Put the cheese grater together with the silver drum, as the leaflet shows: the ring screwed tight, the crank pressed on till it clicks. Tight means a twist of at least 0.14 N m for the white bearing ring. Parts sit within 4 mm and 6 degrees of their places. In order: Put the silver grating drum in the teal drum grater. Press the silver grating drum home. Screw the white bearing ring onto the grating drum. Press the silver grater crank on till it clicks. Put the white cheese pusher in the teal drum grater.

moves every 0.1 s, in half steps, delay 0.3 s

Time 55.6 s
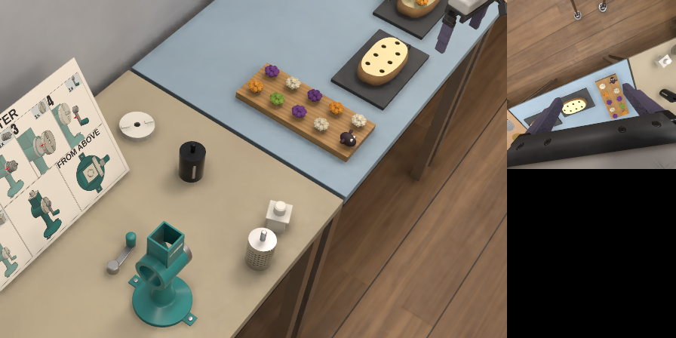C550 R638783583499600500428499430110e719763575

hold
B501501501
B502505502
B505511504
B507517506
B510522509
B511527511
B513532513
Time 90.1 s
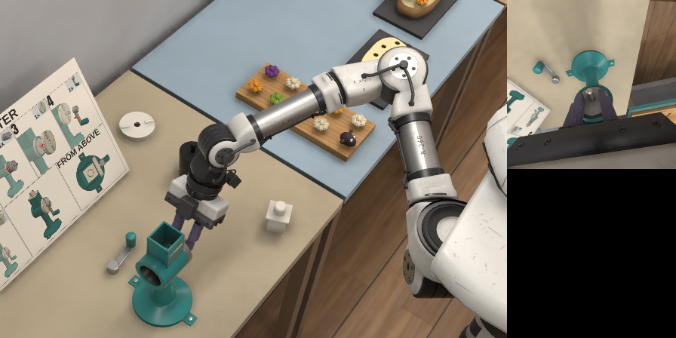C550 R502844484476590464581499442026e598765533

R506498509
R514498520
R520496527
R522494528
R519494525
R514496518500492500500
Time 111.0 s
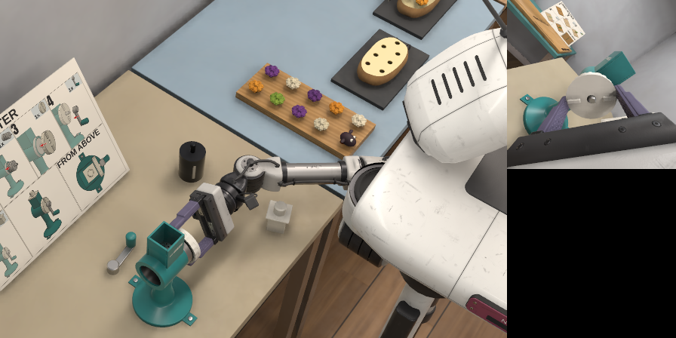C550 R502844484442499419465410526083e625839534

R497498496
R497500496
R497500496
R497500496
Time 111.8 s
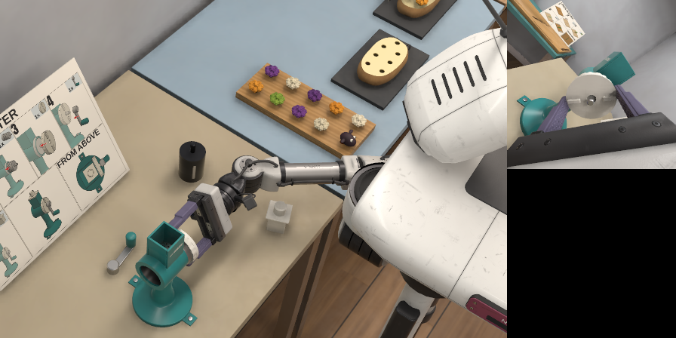C550 R501843483442499418465410526083e624839535

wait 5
R498500498
R497500496
R497500496
R498500498
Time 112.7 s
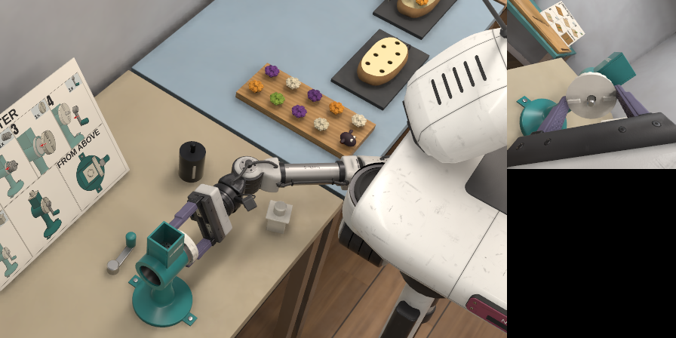C550 R501843482442499419465410526083e624840535

R498500498
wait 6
R498500498491500487508
R497500496480500473500
R497500496467500456500
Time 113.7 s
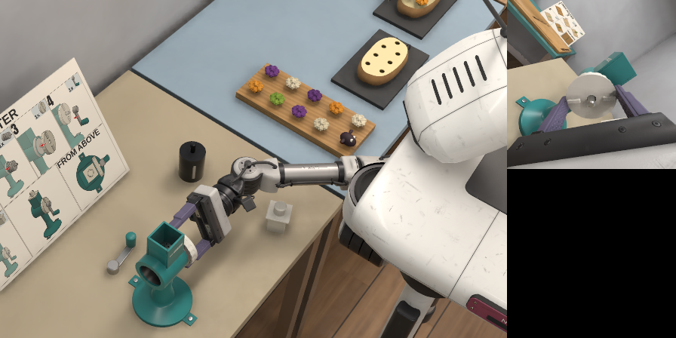C550 R500843482442499419465410526083e624840535

R497500496458500441500
R498500498452500434500e487444535
R498500498452500434500
R498500498450500434500
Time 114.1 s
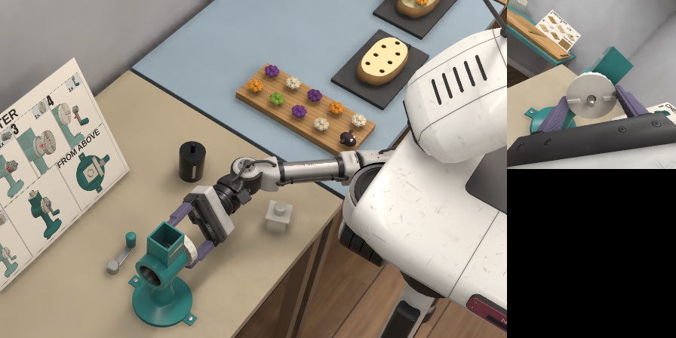C550 R500843482442500419446425539083e623836537

R498500498450500434500
R496500499452498434500e480444531
R496500499452498434500
R498500498452500434500
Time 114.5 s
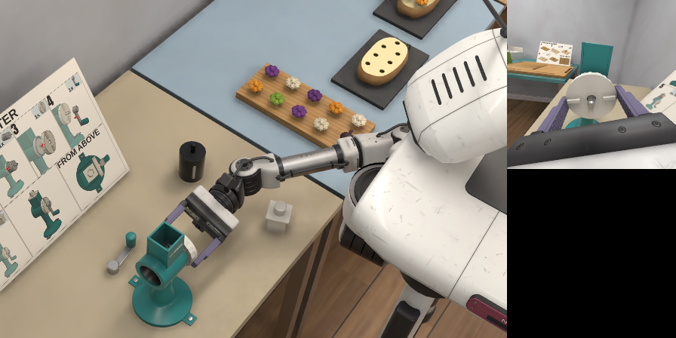C550 R500843482442500419420480557083e621824544

R498500498450500432500e476446523
R498500500452500432500
R498500500455500436500
R498500500461500447500
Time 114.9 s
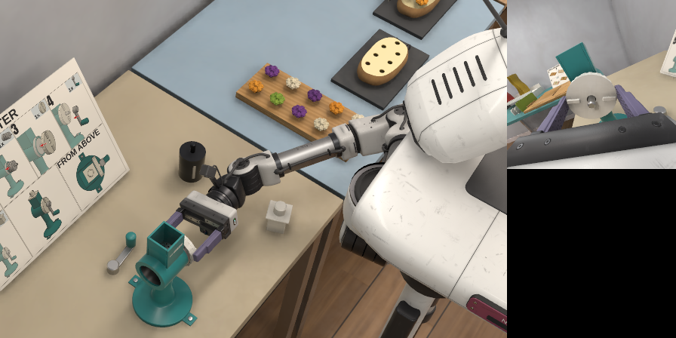C550 R500843482442500418422529555083e617816548

R498500498472500461500
R498500498486500478500
hold
R498500500500502498500
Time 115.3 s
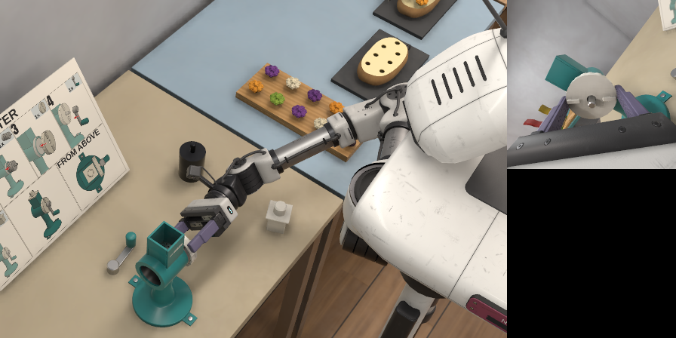C550 R499843482443500418443572540083e613806552

hold
hold
R498500500491500487500
R498500500480500471500e485476507
R498500500466500454500
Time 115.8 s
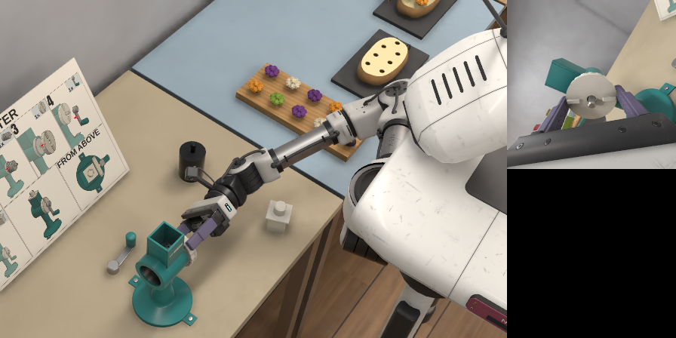C550 R499843482443501418448577537083e612804552

R498500500458502441500e467452510
R498500498452502434500
R498500498452500432500
R498500498452500432500
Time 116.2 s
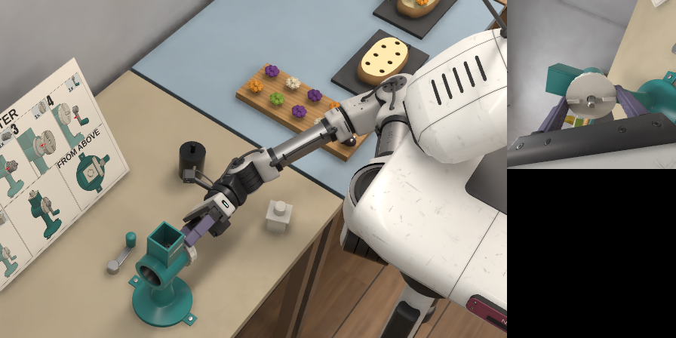C550 R499843482443500418463589526083e609801553

R498500498452500434500e458446506
R498500500452500434500
R500500500452500432500
R498500498452500432500
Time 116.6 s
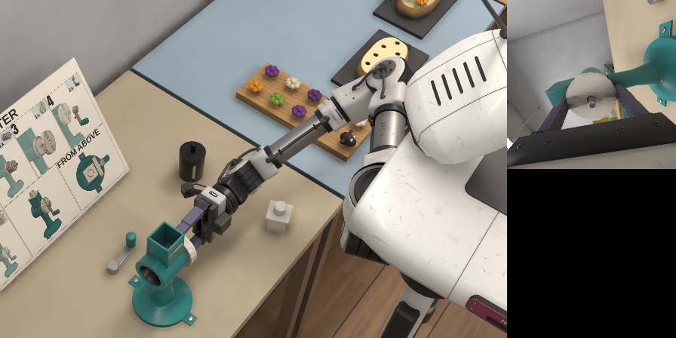C550 R499844482443500418509599494083e602791555

R498500498450500432500e471472500
R498500498450498434500e486490501
R498500498450498434500e500500502
R498500500452500434500e500500500
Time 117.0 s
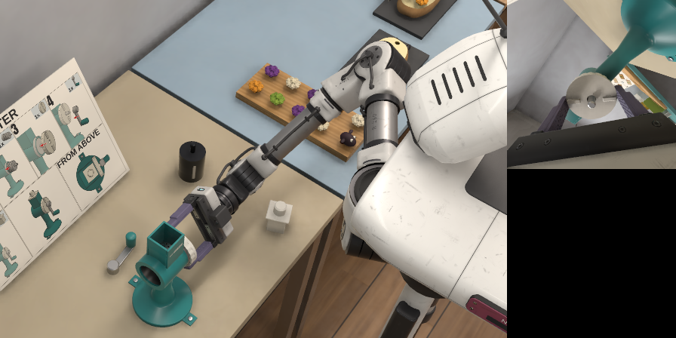C550 R499844481443500418552577464083e595782555

R498500500452500434500e496500499
R498500500452500434500e502502500
R498500500450500432500e494500499
R498500500450500432500e492496500
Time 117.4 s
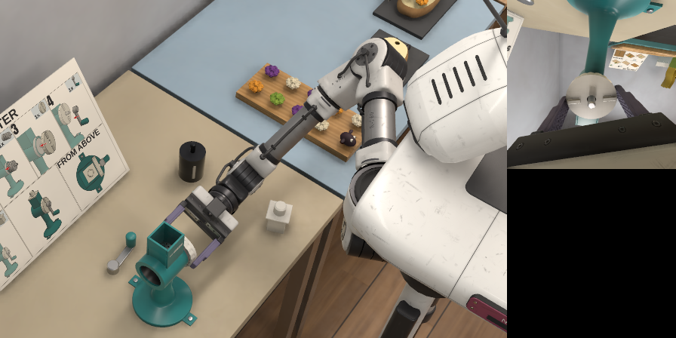C550 R500844481443500418580523444083e593780555

R498500500450500434500e498500500
R498500500450500434500e506510501
R498500500450500432500e500504500
R498500500447500429508e492496500
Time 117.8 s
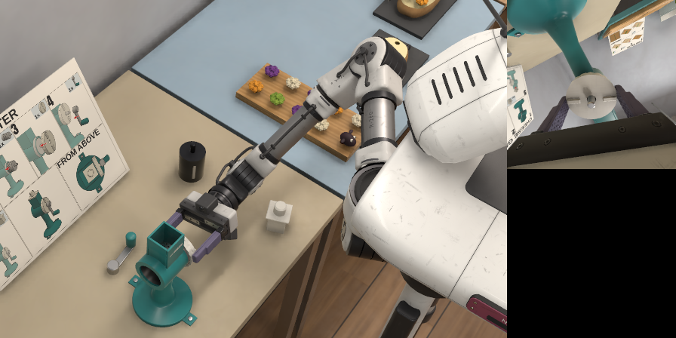C550 R500844481443500418579472445083e592780555

R498500500450500430500e494498499
R498500500458502443500
R500500500469500457500e500500500
R502502500480498473500
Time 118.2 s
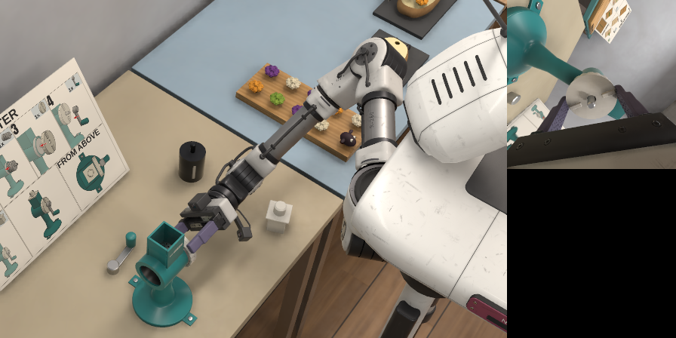C550 R500844481443499418555425463084e592780555

R500500500
hold
hold
R500500500500500498506
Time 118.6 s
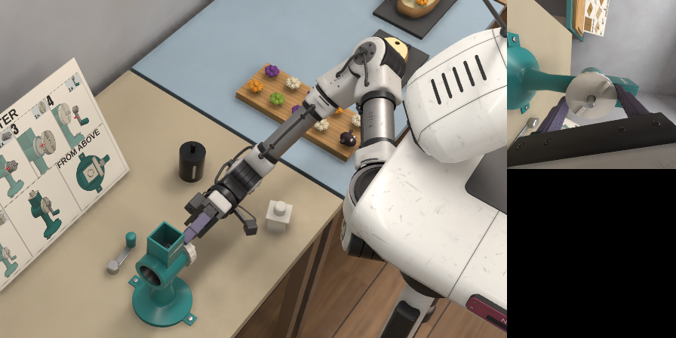C550 R499843481443499418528406482084e592780555

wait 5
R500500500497502494500
R500500500492502489500
R500500500489500486500e500500500
R500500500489500486500
R498500502489500486500e506506501
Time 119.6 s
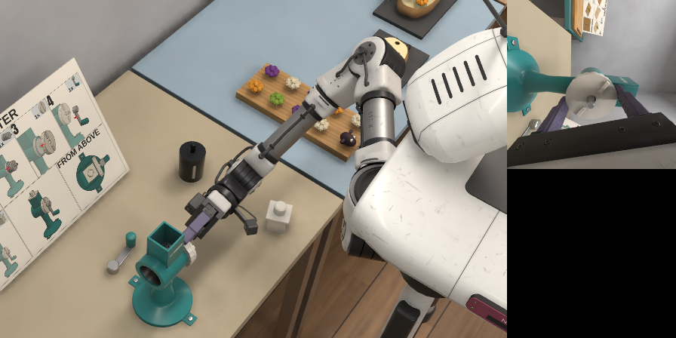C550 R499843481442499418526405482084e592780555

R500500500491500485500
R500500500491500487500
R502502500491500487500
R502500500492500489500
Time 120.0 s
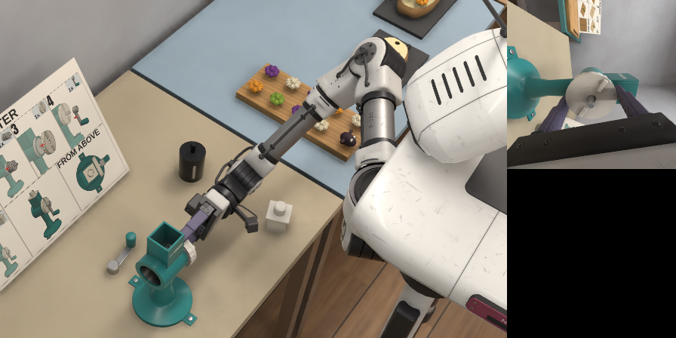C550 R499843481442499418517402489083e592780555

R500500500495500493500
hold
hold
R500500500500500498521
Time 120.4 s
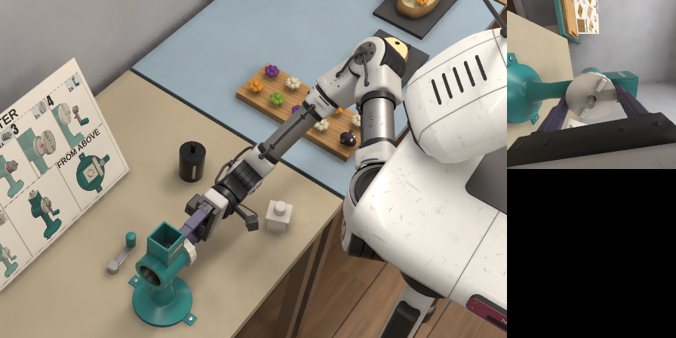C550 R499843481442499418512401492083e592780555

hold
hold
hold
hold
hold
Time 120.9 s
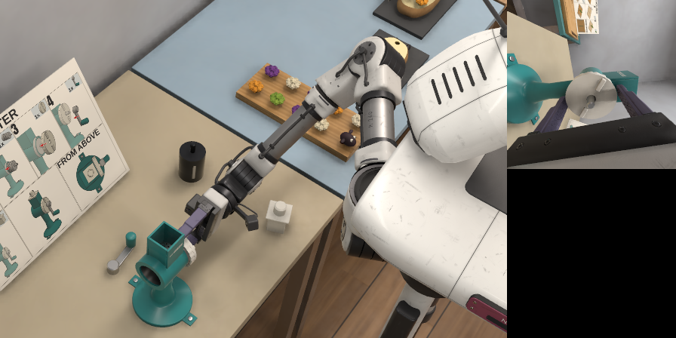C550 R499843481442500418511401492097e592780555

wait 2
R506500509e516510499
R514500518e524508497
R522500528e534504495
R525500534e529496494
R517500535e532498496
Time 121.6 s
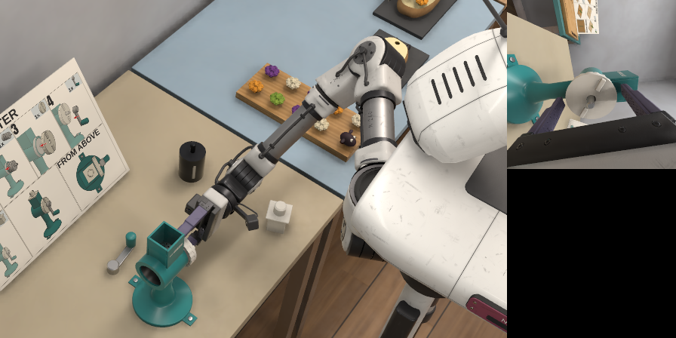C550 R500843481443500418511401493104e593780555

R509498533502496502500e524504497
R503500528513490504500e502490498
R501504524523484504500e485474497
R498504521529480504500e481470498
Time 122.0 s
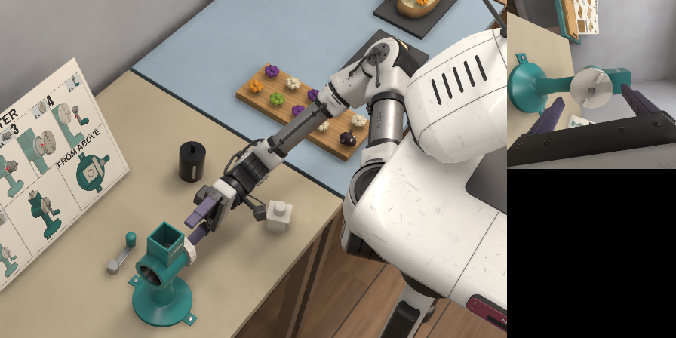C550 R504843488442500418511401492104e599780554

R494504522529478504500e479476498
R490502522529478504500e475480499
R488504521529478504495e475482499
R486504521529480504500e480486500
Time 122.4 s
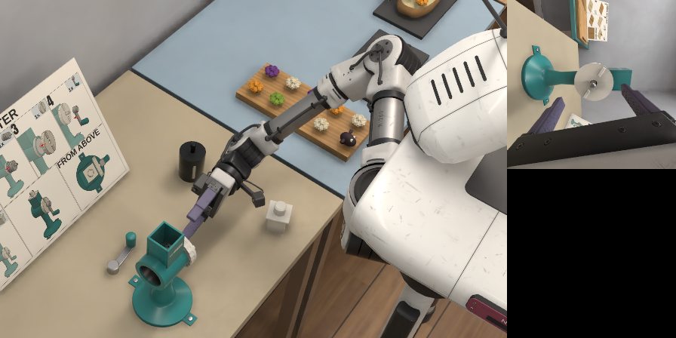C550 R504844494452512413516404478104e597775553

R485502519529480504488e475486499
R485502515529478504500e475486499
R482502514531478504494e471486498
R478502514531480504500e465480497
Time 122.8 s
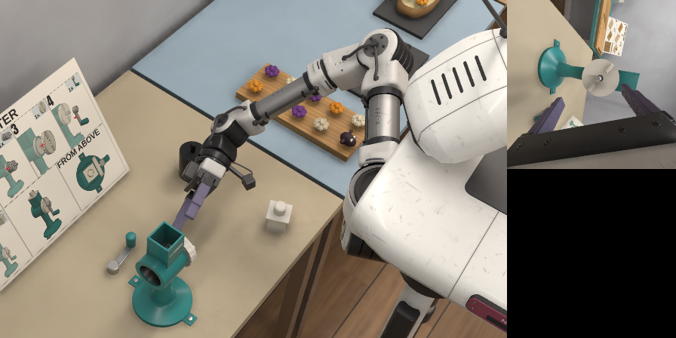C550 R502844497463526411523410464100e594773553

R476502515529480504494e460478496
R474504511529478504500e458484496
R473504507529478504493e463492497
R473502505529480504500e465492497
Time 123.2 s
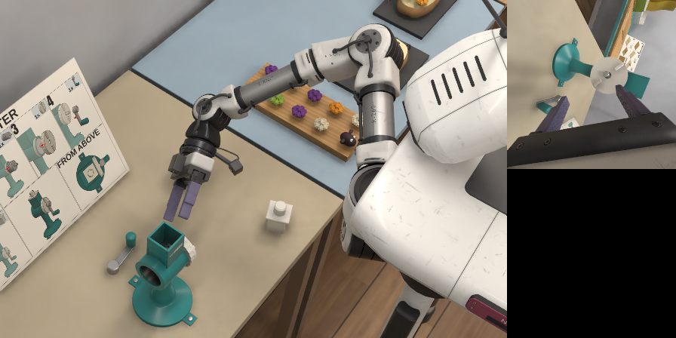C550 R498845501475544414532420450086e588770553

R474504505529480504494e464490495
R473506505531480504500e457482490
R470506504531478504494e455484490
R470504502529478504500e460488492
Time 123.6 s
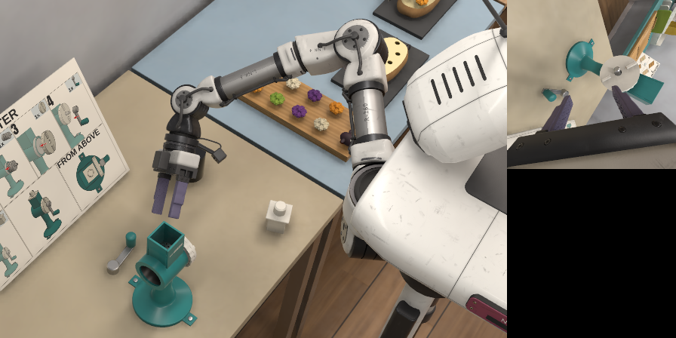C550 R493845502486560422543433440073e580767552

R471506500529480504493e460494492
R473506499529480504500e462496491
R471508498529480504496e459496490
R473510495529478504500e454488485
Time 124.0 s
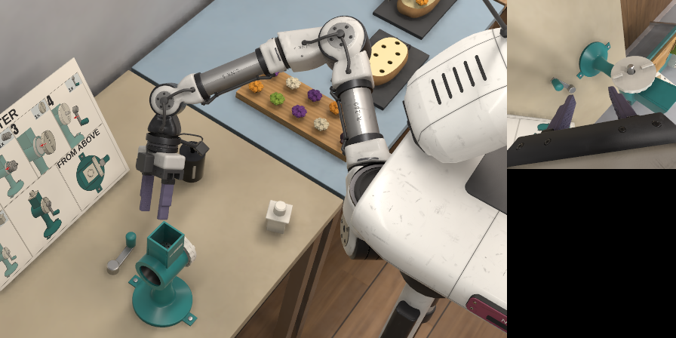C550 R487847503494575435555448435061e572765550

R472512493531478504500e452488483
R474510491531478504500e458492486
R473512489529480504500e459500488
R473514489529480504500e459504488
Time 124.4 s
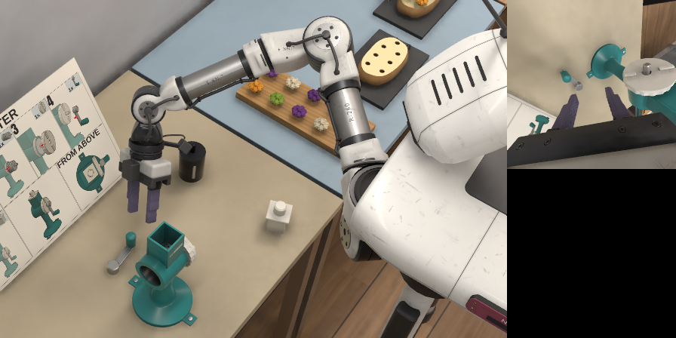C550 R481848503500587451566463435050e563763548

R476514491529480504500e459508488
R478516490532478506500e458508486
R479518488530478506500e457498480
R481522487529480504500e455500478
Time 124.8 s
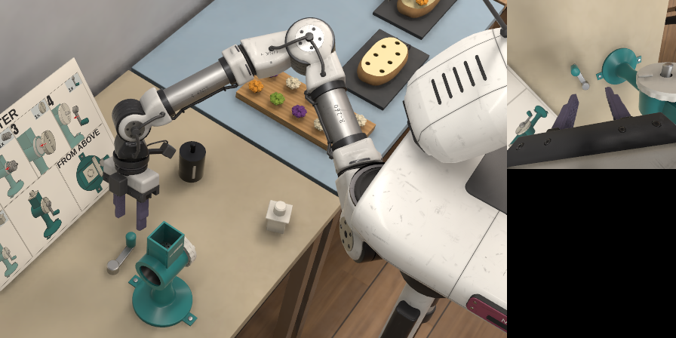C550 R475851500503596473578481440050e552764544

R481526487527482503500e458508482
R480538480519488502500e457524486
R480550473
R485560474
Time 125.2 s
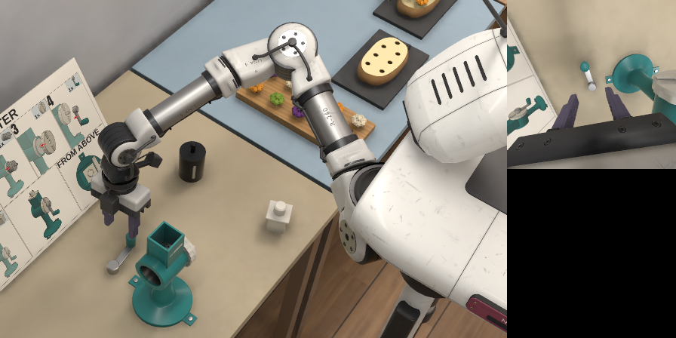C550 R471855498501600494586496450050e544765540

R492564479
R498556488
R500542492
R502522498
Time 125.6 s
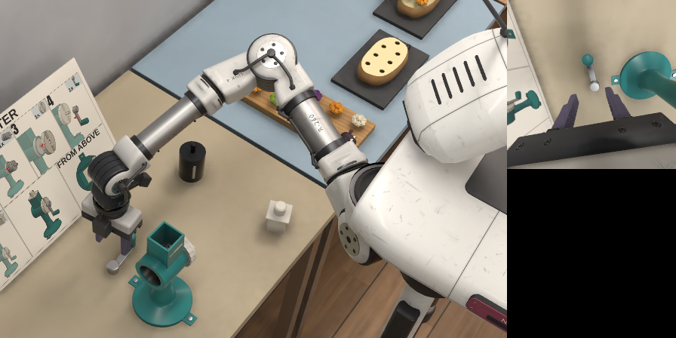C550 R468864494501600499588499453050e537770538

hold
hold
hold
hold
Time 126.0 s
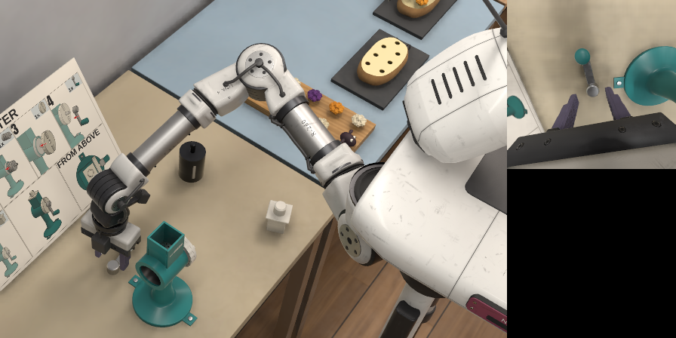C550 R468873492501600499588499453050e534774537

R500504498
R500508498500500500495
R500514498
R502518498500500500493
R502522498
R502524500
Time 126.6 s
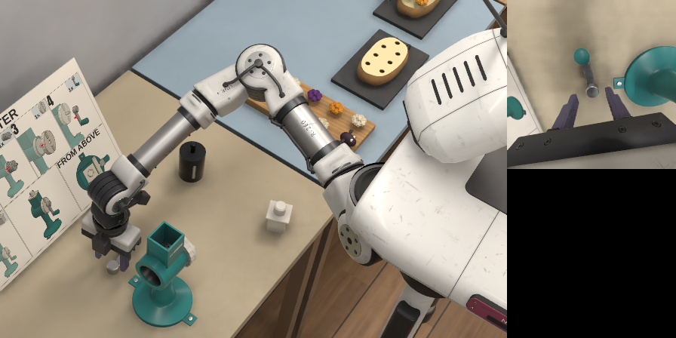C550 R468874491500600499588499453050e534775537

R502520500
R502514500500500500497
hold
hold
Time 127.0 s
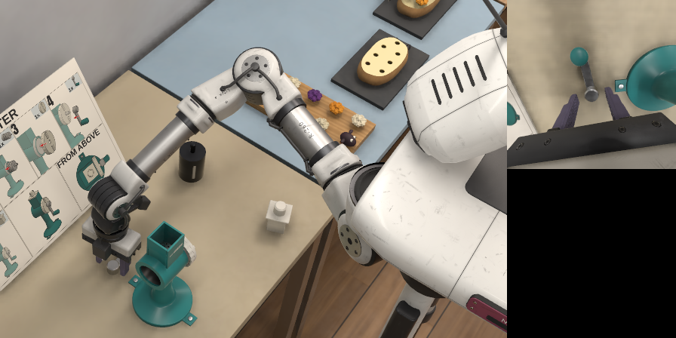C550 R468878491501600499588499453043e533777537

R500500500500500500493
hold
R500500500500500500493
hold
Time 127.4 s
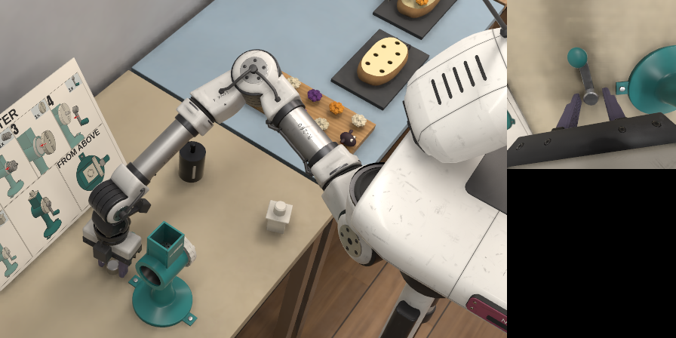C550 R468880491501600499588499453040e533778537

R500500500500500500493
hold
R500500500500500500493
hold
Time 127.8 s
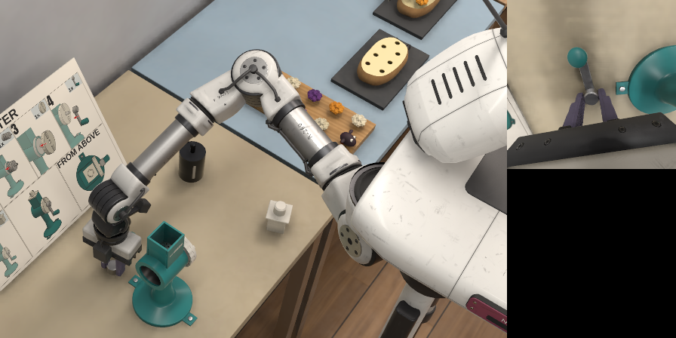C550 R468880491501600499588499453026e533778537

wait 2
R500496500
R502492500
R502488500
R500484498
R498482498
R498484498
